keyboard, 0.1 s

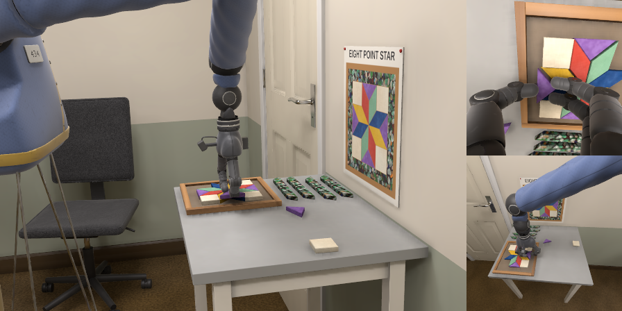R -21 413 1328, 1 100 0, -17 1 99, 18, tips 0 -21 158, 15 20 160, -15 19 160. Base. Camera 446, -1 22 97, 100 4 0

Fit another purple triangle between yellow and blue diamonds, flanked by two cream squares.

> f1 w1 x15
